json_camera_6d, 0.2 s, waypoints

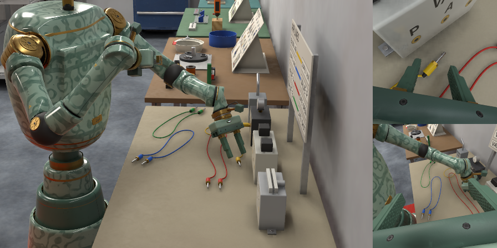R -120 -175 1674, 27 4 96, 96 -4 -26, 110. L 171 98 1942, 35 93 -15, -81 22 -54, 48. Base. Camera 851, 0 -93 -37
{"right": {"position": [-0.120, -0.175, 1.674], "rotation": [-0.024, -0.998, 0.053, 0.964, -0.037, -0.265], "gripper": 0.110}, "left": {"position": [0.171, 0.098, 1.942], "rotation": [0.467, -0.304, -0.830, -0.814, 0.219, -0.538], "gripper": 0.048}, "base": [0.000, 0.000, 0.000]}

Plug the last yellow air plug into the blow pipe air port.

{"right": {"position": [-0.120, -0.175, 1.675], "rotation": [-0.025, -0.998, 0.053, 0.964, -0.038, -0.265], "gripper": 0.110}, "left": {"position": [0.173, 0.120, 1.947], "rotation": [0.468, -0.312, -0.827, -0.810, 0.223, -0.542], "gripper": 0.008}, "base": [0.000, 0.000, 0.000]}
